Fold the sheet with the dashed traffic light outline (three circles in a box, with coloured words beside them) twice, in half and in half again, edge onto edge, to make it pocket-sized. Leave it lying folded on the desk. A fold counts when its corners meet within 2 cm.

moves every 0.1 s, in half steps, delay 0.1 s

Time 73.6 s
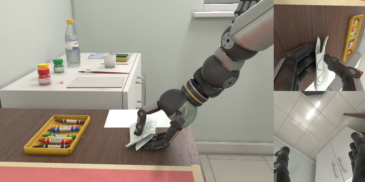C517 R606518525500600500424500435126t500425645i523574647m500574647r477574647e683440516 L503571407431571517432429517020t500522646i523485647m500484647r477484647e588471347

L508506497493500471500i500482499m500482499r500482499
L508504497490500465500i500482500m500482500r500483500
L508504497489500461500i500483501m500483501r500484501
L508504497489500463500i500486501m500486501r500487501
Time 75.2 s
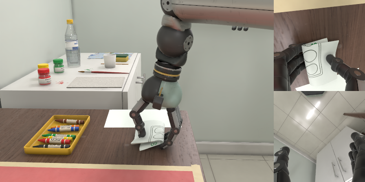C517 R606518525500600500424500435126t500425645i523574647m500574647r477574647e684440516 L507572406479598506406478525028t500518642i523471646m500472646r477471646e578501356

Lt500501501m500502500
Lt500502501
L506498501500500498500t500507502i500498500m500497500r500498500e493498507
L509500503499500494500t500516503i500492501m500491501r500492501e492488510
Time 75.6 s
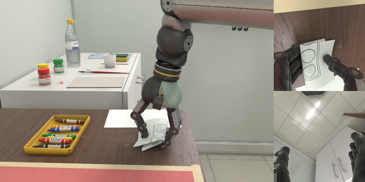C517 R606518525500600500424500435126t500425645i523574647m500574647r477574647e684440516 L508572405480598505405479525026t500518643i523473646m500474646r477473646e577500356

L506496501499500494500t500521502i500489501m500488501r500489501e490488512
Re491504496 L508496499499500494500t500518501m500490500r500490500e490486514
Re491504496 L510500498497500492500i500494500m500494500e491486516
Re493504497 L508498497497500492500e489482518
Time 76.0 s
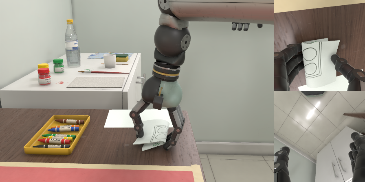C517 R606518525500600500424500435126t500425645i523574647m500574647r477574647e683440516 L509572405485599504404485525057t500537645i523463647m500463647r477462647e576497358

Re495504497 L508496497497500492500r500499500e489480518
Re495504497 L510496498498500490500e489478520
Re497504496 L511496496496500489500e488474524
L511496494496500489500e489476526
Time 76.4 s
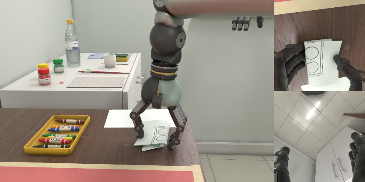C517 R606518524500600500424500435126t500425645i523574647m500574647r477574647e684440517 L511573405493600502403493525060t500540645i523461647m500462647r477461646e574492361

L511496494496498489500e490476524
L511498494
L508496497
L510498498
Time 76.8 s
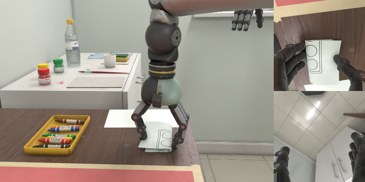C517 R606518525500600500424500435126t500425645i523574647m500574647r477574647e683440516 L513573404498600501403498524060t500540645i523461647m500462647r477461647e573489364

L510498498
L508498499
L508498499
L510498498
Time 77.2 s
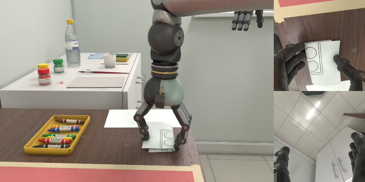C517 R606518525500600500424500435126t500425645i523574647m500574647r477574647e683440516 L514573404498600501403498524060t500540645i523461647m500462647r477461647e574489362

L508496499
L506496499
hold
hold
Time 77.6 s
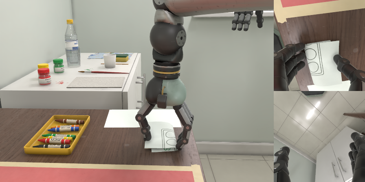C517 R606518525500600500424500435126t500425645i523574647m500574647r477574647e683440516 L515573403498600501403498524060t500540645i523461647m500462647r477461647e574490361

hold
L507496505500492502500t500496500i500504500m500504500r500503500
L512496510501484504500t500493500i500507500m500507500r500507500
L514496510501482506500t500490500i500510500m500510500r500510500
L513496506501482506500t500488500i500511500m500511500r500512500
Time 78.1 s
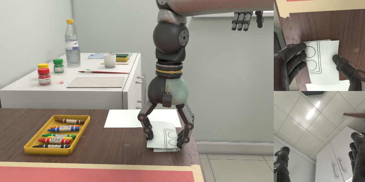C517 R606518525500600500424500435126t500425645i523574647m500574647r477574647e683440516 L517573405496600501401495515049t500535645i523467647m500468647r477467647e575490360

L511494506501480506500t500488500i500512500m500512500r500512500
L509494506501482504500t500495499i500503499m500503499r500502499
L511496502500490502500t500484495i500509498m500508498r500508498
L512498500t500475490i500513496m500513496r500513496
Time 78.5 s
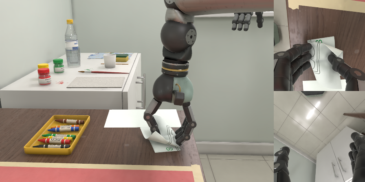C517 R606518525500600500424500435126t500425645i523574647m500574647r477574647e683440516 L518572406493600500400493503032t500526645i523476646m500476646r477474646e576491358

Re497504496 L510498498t500473489i500515496m500515496r500515496e500492502
L510498498500500498500t500482492i500511497m500511497r500511497e499488504
L508496501499500496500t500493499m500506500r500506500e496490509
L510500498499500494500t500503504i500501501m500501501r500501501e494488513
